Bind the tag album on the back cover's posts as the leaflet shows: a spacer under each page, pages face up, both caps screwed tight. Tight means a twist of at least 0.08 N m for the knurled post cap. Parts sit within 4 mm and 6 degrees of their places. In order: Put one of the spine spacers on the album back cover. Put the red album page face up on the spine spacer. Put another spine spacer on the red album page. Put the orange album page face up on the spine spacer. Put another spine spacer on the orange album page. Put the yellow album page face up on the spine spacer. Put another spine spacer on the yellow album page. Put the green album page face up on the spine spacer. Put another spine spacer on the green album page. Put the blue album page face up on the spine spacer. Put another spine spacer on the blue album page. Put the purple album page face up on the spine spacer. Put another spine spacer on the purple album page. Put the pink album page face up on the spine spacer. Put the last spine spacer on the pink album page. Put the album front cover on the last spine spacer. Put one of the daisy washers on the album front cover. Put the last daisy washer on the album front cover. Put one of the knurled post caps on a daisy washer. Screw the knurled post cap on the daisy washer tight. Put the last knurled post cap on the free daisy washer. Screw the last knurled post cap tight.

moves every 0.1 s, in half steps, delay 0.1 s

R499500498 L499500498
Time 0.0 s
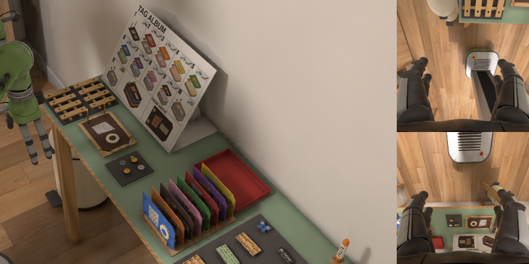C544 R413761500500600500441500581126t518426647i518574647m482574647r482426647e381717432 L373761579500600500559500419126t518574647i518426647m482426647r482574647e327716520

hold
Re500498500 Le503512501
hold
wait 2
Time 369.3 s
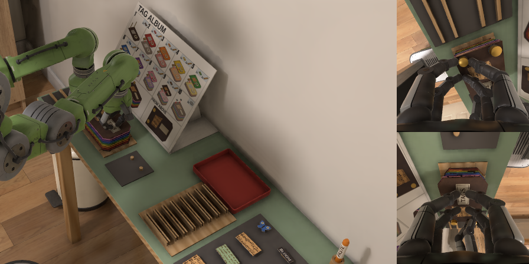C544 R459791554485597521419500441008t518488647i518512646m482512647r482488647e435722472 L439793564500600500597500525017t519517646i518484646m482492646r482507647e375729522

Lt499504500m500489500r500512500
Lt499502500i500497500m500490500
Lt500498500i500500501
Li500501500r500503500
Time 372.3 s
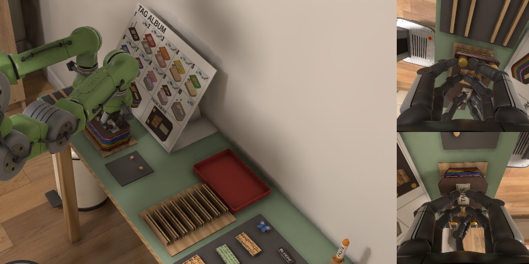C544 R459791554485597521419500441008t518488647i518512647m482512647r482488647e435722472 L442793566500600500568500573017t519516646i518483646m482493647r482507647e377727524

Ri500509503 L497500497500518500500t500477489i500532483m500531479r500470480
L496498495500528500500t500476488i500534481m500533477r500467478
L496498495500534500500
L494498495500536500500t499477488
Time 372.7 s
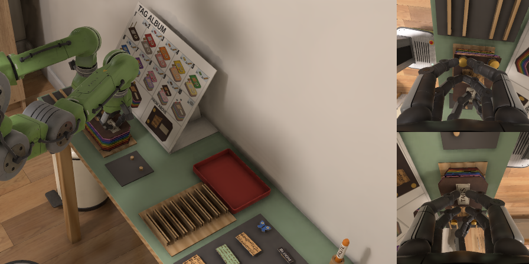C544 R459791554485597521419500441008t518488647i518512647m482512647r482488647e435722472 L441793565500600500581500559011t519513645i518486645m482495645r482505645e376728523

Ri500509503 L494498495500536500500
L494498495500536500500
L494498495500536500500
L495498497500530500500
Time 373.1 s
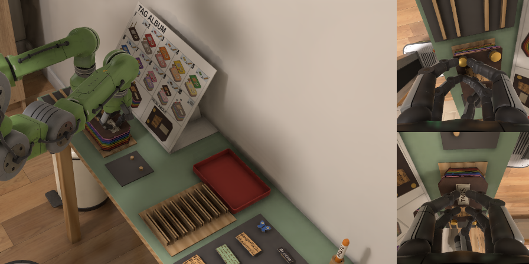C544 R459791554485597521419500441008t518488647i518513646m482512647r482488647e435722472 L440793565500600500595500532011t519513645i518486645m482495645r482505645e375729522

L497498497500522500500
L497498499501512502500
hold
hold
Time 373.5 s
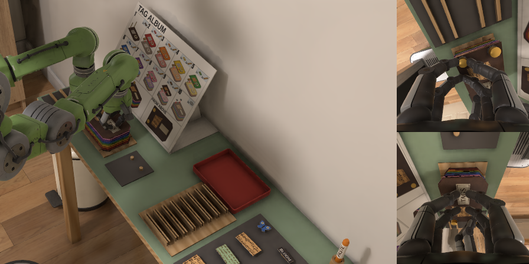C544 R459791554485597521419500441008t518488647i518513646m482512647r482488647e435722472 L439793565499600500597501525011t519513645i518486645m482495645r482505645e375729522

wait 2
Ri500508504 Lt500488495i500518493m500518491r500483491
Lt500499500i500501500m500501500r500499500
Lt500501500i500499500m500499500r500501500
Lt500502500i500499500m500499500r500501500
Lt500502499i500499499m500499499r500501499
Ri500508503 Lt500502499i500498499m500498499r500502499
L499500498t500505500i500494500m500491500r500510500
Li500494501m500488501r500511501
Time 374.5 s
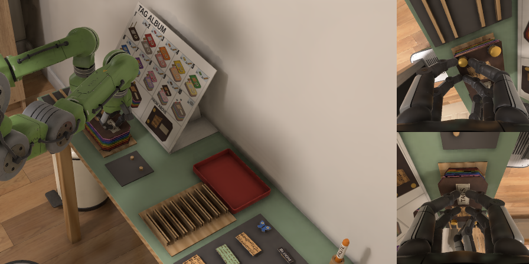C544 R459791554485597521419500441008t518488647i518512647m482512647r482488647e435722472 L439793564499600500597501525022t519519645i518480646m482489646r482512645e375729522

Lt499503501i500496501r500510501
Lt499500501i500500501
Li500502500
Li500502500
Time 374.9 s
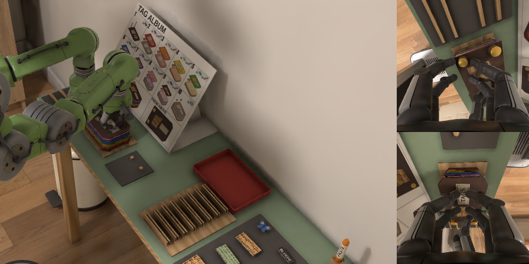C544 R459791554485597521419500441008t518488647i518512647m482512647r482488647e435722472 L439793564499600500597501525024t518520647i518480646m482481647r482519646e375729522

hold
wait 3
L504498501500476500500
L507498502500450500500
L508498504502440499500
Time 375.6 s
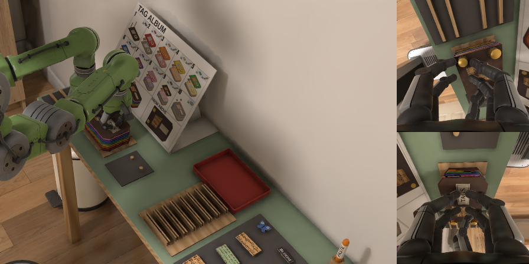C544 R459791554485597521419500441008t518488647i518512647m482512647r482488647e435722472 L440792565500600500588500548024t518520647i518480646m482480647r482519646e376728523

L508500504502444499500
L504500501500466500500
hold
hold
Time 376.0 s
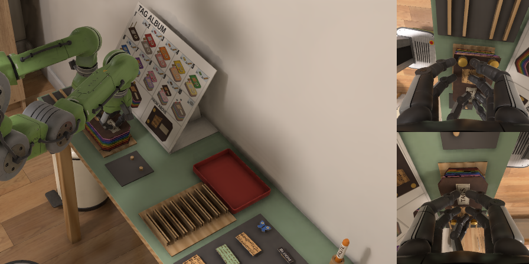C544 R459791554485597521419500441008t518488647i518512647m482512647r482488647e435722472 L441792565500600500576500565024t518520647i518480646m482480647r482519646e377727523

L499500498
L499500496499500498500t500497500i500502500m500503500r500498500
Lt500495500i500505500m500505500r500496500
L499500498m500505500
Lt500495500i500505500m500505500r500496500
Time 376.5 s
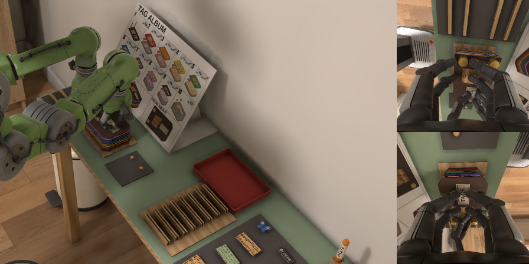C544 R458791554485597521419500441008t518488647i518512647m482512647r482488647e435722472 L441793565501600500576500565017t518516647i518483646m482484647r482517646e376728523

Lt501500500i500505500m500505500r500496500
Li500499500m500505500r500496501
Lt500501500i500499500m500505500r500496501
Lm500505500r500495500
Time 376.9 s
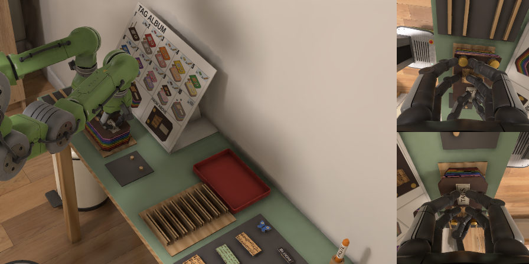C544 R459791554485597521419500441008t518488647i518512647m482512647r482488647e435722472 L441793565500600500576500565016t519516647i518484647m482489647r482513647e376728523

Lm500506500r500494500
Lr500494500
L500500500500502500500r500495500
L499500498500510500500t500489496i500515494m500514493r500487493
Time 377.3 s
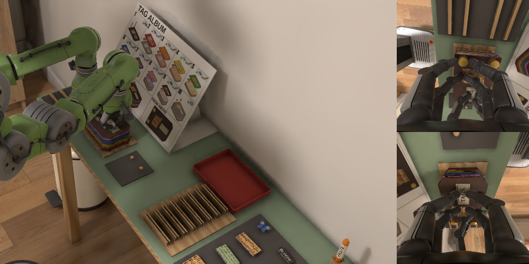C544 R458791554485597521419500441008t518488647i518512647m482512647r482488647e435722472 L441793565500600500577500564017t518517647i518483647m482494647r482507647e376728523

L497498497500518500500t500479490i500528486m500527483r500474484
L496498495500528500500t500473486i500537479m500535475r500466476
L494498495502534499500i500535480
L494498495502538499500
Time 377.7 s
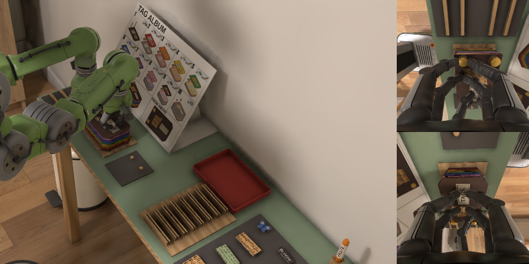C544 R459791554485597521419500441008t518488647i518512647m482512647r482488647e435722472 L441793565500600500586500551011t518513646i518486646m482496646r482505646e375728523

L495496497500538500500
L495496497500530500500
L497498497500522500500
L497498499500514500500
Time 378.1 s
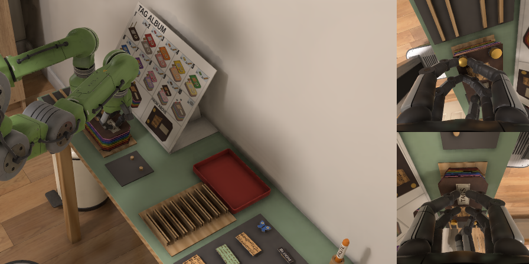C544 R459791554485597521419500441008t518488647i518512647m482512647r482488647e435722472 L440793564501600500596499529011t519513646i518486646m482496646r482505646e375729522

hold
hold
Ri500507504
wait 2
Ri500507503 Lt499487494i500519492m500518490r500482490
Lt500499500i500501500m500501500r500499500
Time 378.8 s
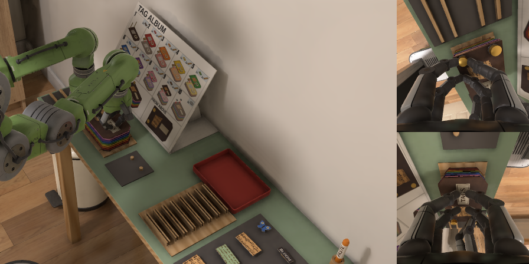C544 R458791554485597521419500441008t518488647i518512647m482512647r482488647e435722472 L439793564501600500597499525016t519516647i518484647m482494647r482508646e375729522

Lt500501500i500499500m500499500r500501500
L499498498t500501500i500499500m500499500r500501500
Lt500502499i500499499m500499499r500501499
Lt500502499i500498499m500498499r500502499
Lt500507500i500493500m500490500r500510500
Lt499506500m500488500r500511500
Lt499503501i500496501m500489501r500510501
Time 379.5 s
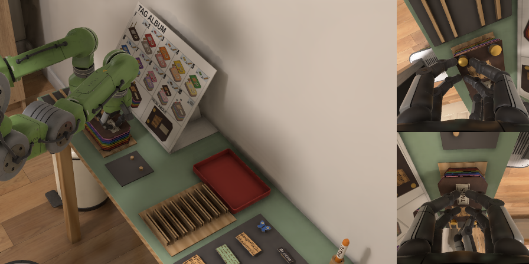C544 R458791554485597521419500441008t518488647i518512647m482512647r482488647e435722472 L439793564501600500597500525028t519522646i518478646m482485646r482516646e375729522

Lt499499500i500501500
Lt500498500
Li500502500
Ri500508502
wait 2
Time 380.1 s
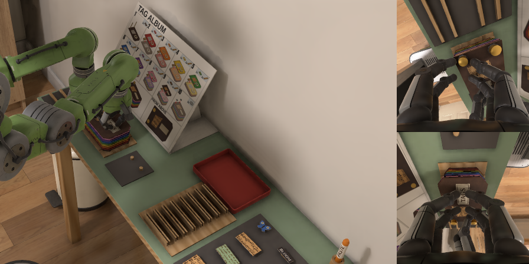C544 R458791554485597521419500441008t518488647i518512646m482512647r482488647e435722472 L439793564501600500597500525025t519520646i518480647m482481647r482520647e375729522

Ri500508503
hold
Rt500499500
hold
R499504492 L499494498
R504494486i500507504 L500484500
R509480476 L500470500
